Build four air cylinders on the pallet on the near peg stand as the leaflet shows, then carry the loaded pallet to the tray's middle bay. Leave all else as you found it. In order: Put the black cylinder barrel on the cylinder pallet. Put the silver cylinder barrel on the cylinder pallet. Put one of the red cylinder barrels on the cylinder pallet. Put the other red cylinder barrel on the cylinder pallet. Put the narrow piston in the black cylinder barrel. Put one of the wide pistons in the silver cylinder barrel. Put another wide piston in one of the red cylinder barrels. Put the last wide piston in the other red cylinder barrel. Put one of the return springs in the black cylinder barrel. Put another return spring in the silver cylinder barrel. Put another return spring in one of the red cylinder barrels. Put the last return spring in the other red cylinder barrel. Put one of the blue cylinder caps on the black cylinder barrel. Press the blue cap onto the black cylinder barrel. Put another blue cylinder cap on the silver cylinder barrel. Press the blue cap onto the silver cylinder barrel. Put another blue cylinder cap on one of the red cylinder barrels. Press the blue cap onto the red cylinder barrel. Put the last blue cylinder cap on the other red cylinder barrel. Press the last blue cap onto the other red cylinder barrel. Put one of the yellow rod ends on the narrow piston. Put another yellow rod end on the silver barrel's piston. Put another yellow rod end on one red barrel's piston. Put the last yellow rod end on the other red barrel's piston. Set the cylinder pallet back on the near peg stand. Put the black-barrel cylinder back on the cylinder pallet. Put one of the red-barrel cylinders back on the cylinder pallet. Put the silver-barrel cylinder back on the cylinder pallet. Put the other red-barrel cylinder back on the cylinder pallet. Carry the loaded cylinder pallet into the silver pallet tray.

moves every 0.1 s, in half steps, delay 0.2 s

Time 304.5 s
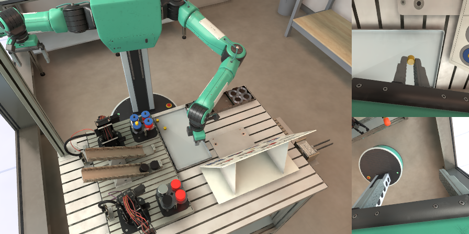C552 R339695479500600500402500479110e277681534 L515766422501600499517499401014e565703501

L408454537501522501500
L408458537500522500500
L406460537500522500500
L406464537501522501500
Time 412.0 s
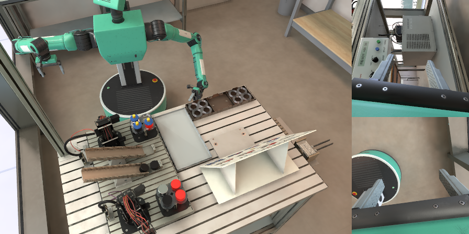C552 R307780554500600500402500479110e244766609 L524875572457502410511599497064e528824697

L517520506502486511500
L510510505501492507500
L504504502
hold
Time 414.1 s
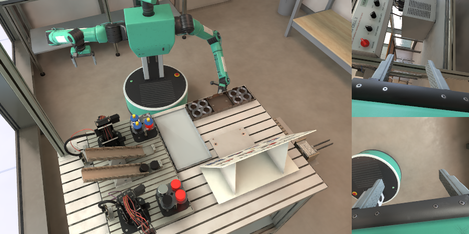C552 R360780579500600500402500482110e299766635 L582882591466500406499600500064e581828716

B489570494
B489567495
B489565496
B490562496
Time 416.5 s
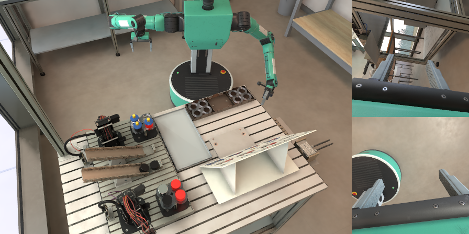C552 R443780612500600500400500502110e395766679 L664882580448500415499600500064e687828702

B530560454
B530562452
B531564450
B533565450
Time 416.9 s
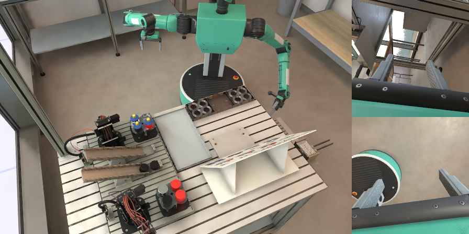C552 R460780614500600500401500516110e421766687 L673882552437500423499600500064e713828669

B533566449
B533566449
B532565449
B532563451
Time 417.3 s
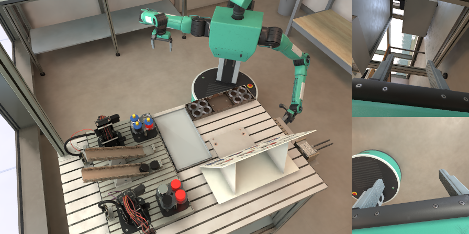C552 R478780614500600500405500531110e450766693 L679882520426500433499600500064e737828630

B531562452
B530560454
B528557456
B526553459
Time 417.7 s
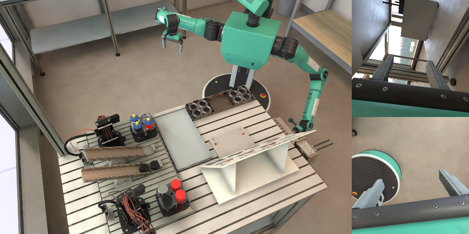C552 R495780612500600500410500545110e479766693 L681882489417500445499600501064e753828590

B524550461
B522545465
B520541469
B517536473
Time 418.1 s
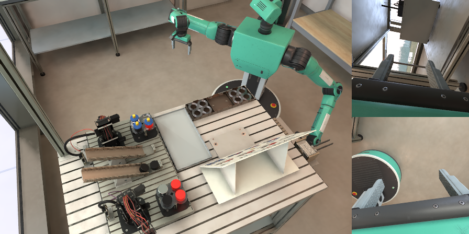C552 R508780608500600500416500555110e502766691 L678882464411500455499600501064e762828556

B514530477
B511524481
B508518485
B506512490
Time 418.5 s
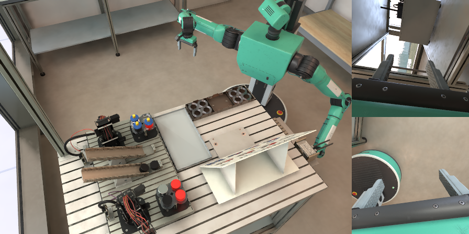C552 R516780605500600500420500561110e516766688 L675882449408500461499600501064e766828535

B503506496
hold
hold
hold
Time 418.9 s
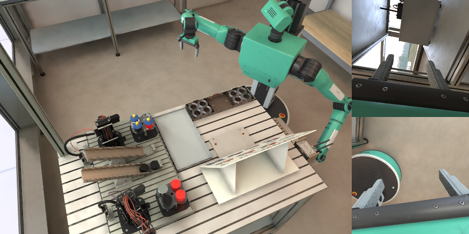C552 R518780604500600500421500562110e519766687 L675882446407500463499600501064e766828530

hold
hold
R501502501 L500502500
R501508501e500510500 L500508500e500508500
R501516501e499518499 L501516501e501518501
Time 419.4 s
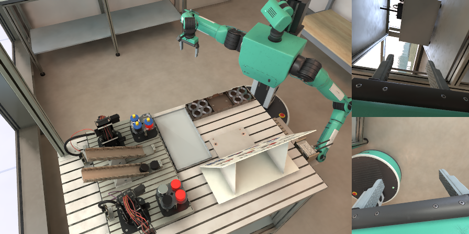C552 R518780604500600500421500562110e519766687 L674882446407500463499600501064e766828530

R501522501e499526499 L501524501e501526501
R501530501e499534499 L500530500e500532500
R500538500e501538501 L500538500e499538499
R500546500e503540503 L500546500e497544500
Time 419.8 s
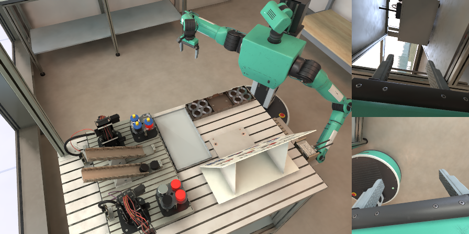C552 R518784604500600500421500562110e519771687 L675886446407500463499600501064e766833530

R501550501e504542504 L500550500e496546501
R501544501e501542501 L501542501e499544501
R501540501e500540500 L501540501e500542500
R501540501e500542500 L501540501e501540499
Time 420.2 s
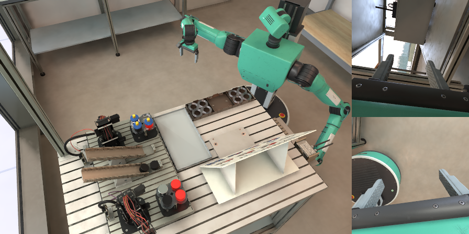C552 R517795604500600500422500562110e520780688 L674897446407500463499600501064e766843530

R501540501e500542500 L500540500e500542500
R501540501e500542500 L500542500e500542500
R503542500e500542500 L500542500e500544500
R501542499e500542500 L500542500e500544500
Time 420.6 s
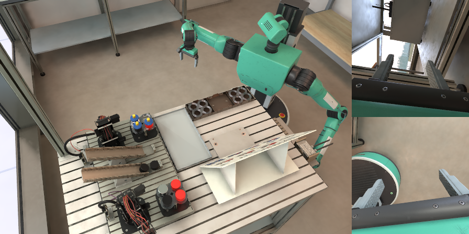C552 R517802604500600500422500562110e520787688 L675904446407500463499600501064e766850530

R500540500e499544499 L501540501e500542500
R501538501e499542499 L501538501e500538500
R501536501e500538500 L500538500e500538500
R501536501e500538500 L500538500e500540500
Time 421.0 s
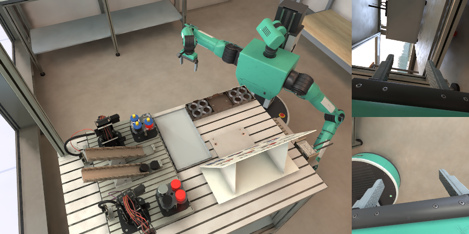C552 R518813604500600500421500562110e520798688 L675915446407500463499600501064e766861530

R500538500e499540499 L500538500e503540500
R500540500e499544499 L500540500e503542500
R501544501e500546500 L500542500e500544500
R501544501e501544501 L501544501e499544501
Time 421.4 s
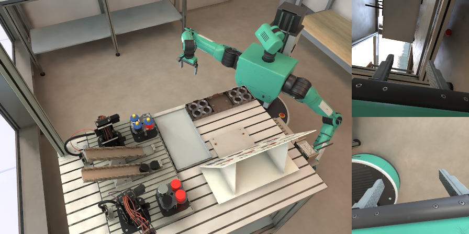C552 R518821604500600500421500562110e520807688 L674923446407500463499600501064e766870530

R501540501e500542500 L500540500e500542500
R501540501e500542500 L500540500e500542500
R500540500e500542500 L500540500e500542500
R500540500e500540500 L500542500e500542500
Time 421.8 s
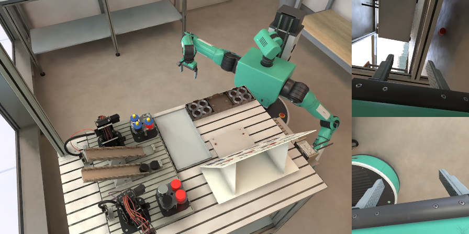C552 R518831604500600500421500562110e520817688 L674933446407500463499600501064e766879530

R500542500e500542500 L500542500e500542500
R501540501e500542500 L501540501e500540500
R501536501e499540499 L501536501e501538501
R501538501e500540500 L500538500e500540500
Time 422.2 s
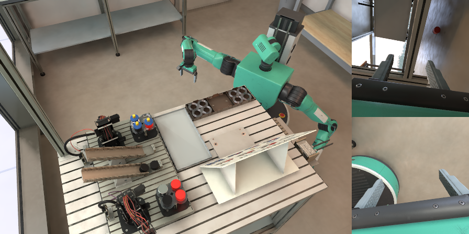C552 R517840604500600500421500562110e520826688 L674942446407500463499600501064e766888530

R500540500e500540500 L500540500e499542499
R500538500e500540500 L500538500e500540500
R503536500e499540499 L500538500e501538499
R501532501e497540497 L500534500e503538500
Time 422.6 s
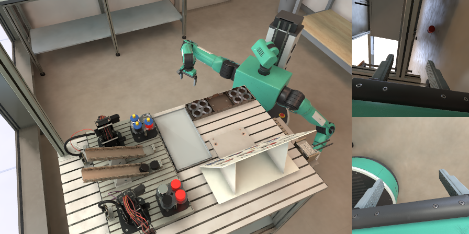C552 R517849604500600500421500562110e520834688 L674950446407500463499600501064e766897530

R500526500e496538496 L500526500e506534500
R500520500e497526497 L500518500e506524500
R500510500e500514500 L501510499
R501504501
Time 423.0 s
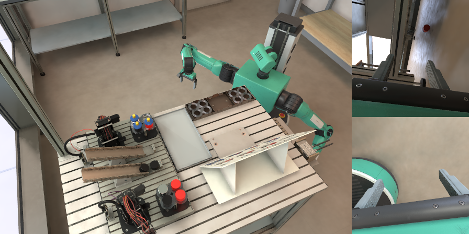C552 R518855604500600500421500562110e519841687 L674957446407500463499600501064e766903530

hold
hold
hold
L492504500500500500495
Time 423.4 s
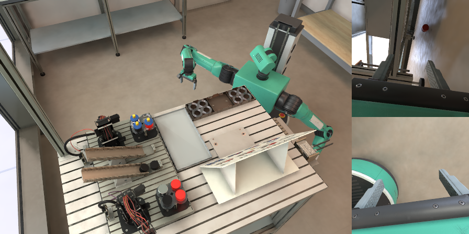C552 R518856604500600500421500562110e519842687 L675958446407500463499600501064e766904530

L483508500500500500482
L468514498500498500500
R500498500 L451522497500496500484
L432526495500496500500
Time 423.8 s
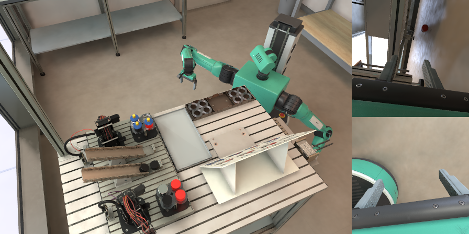C552 R518856604500600500421500562110e519842687 L673959446407500463499600501046e765905529

L421526492499496499490
L418524489499494499500
L420520488500492500500
L428512488500494500500
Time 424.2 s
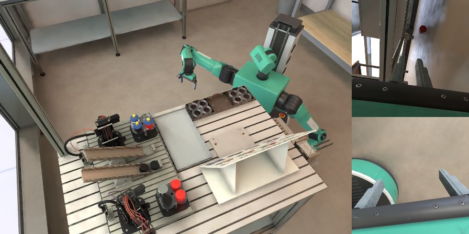C552 R518856604500600500421500562110e519842687 L657965444408500460500600500020e754917528

L442506488500496500500
L462502492
L479500495501498499497
L490498498
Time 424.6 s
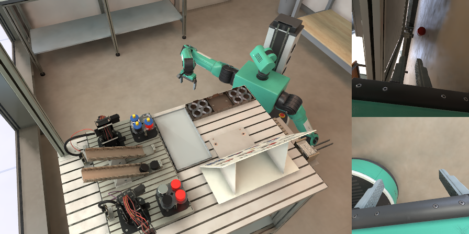C552 R518856604500600500421500562110e519842687 L643967441410499456499600500020e745923527

hold
hold
hold
hold
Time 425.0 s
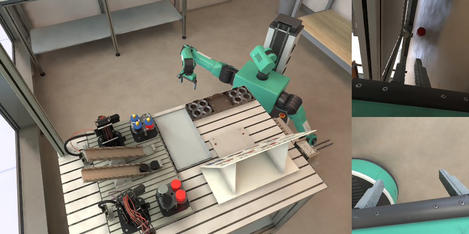C552 R518856604500600500421500562110e519842687 L641968441410500456500600501017e744923526

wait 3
L500500500
hold
hold
L500500500
hold
hold
Le504496493
Le510492485
Le512488481
L494498500499498501500
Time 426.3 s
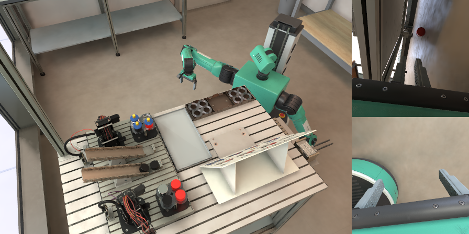C552 R518856604500600500421500562110e519842687 L641968441410500456500600501017e745923525

L487498495
L475500491500498500500
L462498483500496500500
L447498479500496500500
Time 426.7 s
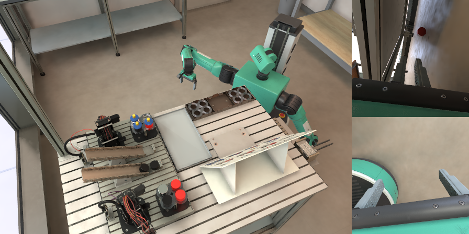C552 R518856604500600500421500562110e519842687 L639968440411499455500600500017e744923523

L437498477500494500500
L433498473499494499500
L430498472499494499500
L427496472500494500500
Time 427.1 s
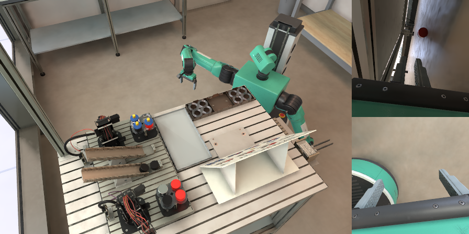C552 R518856604500600500421500562110e519842687 L627968435413499451499600500017e733929520

L427498472500494500500
L429498471499494499500
L430498472499494499500
L430500472500494500500
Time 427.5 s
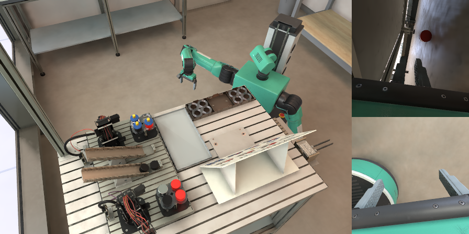C552 R518856604500600500421500562110e519842687 L611967429415499448500600499017e718934517

L429498474499494499500
L430498472499494499500
L434498474499494499500
L441498478499494499500e438500484
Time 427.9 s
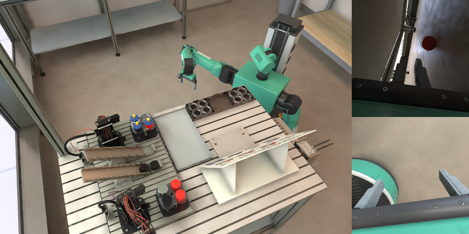C552 R517856604500600500421500562110e519842687 L596967423417499444501600498017e702936514

L450498482e450498482
L459500483501496499500e461496482
L469500488
L479498492500498500500
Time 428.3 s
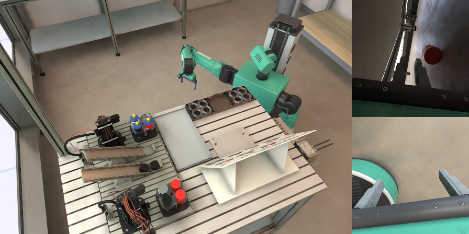C552 R517856604500600500421500562110e519842687 L584967418419499442501600497017e691936510

L487498495
L494498497
hold
hold
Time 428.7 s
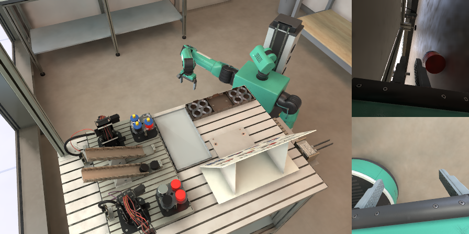C552 R517856604500600500421500562110e519842687 L580967416420500441502600497017e687935509

L500498500
L500498500497500497500
L500498500493500496500
L500498500487500493500e502498496
L499498501483500488500
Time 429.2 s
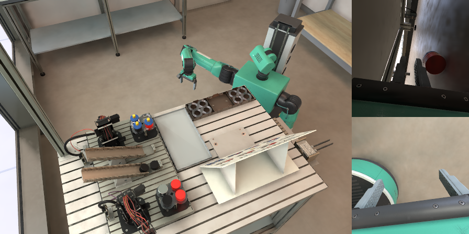C552 R517856604500600500421500562110e519842687 L579967416420500441503600496017e687935509

L499498499481500485500
L499500499478500485500e497500500
L499498499476498484500
L500498500476498484500e500498497
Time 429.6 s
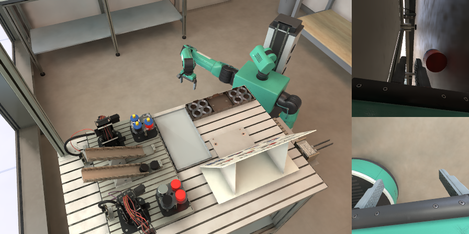C552 R517856604500600500421500562110e519842687 L579967416420500441513598483017e687935508

L499498501479500484500
L501500499479500484500
L499498499478500485500e499500499
L499500499476500484503
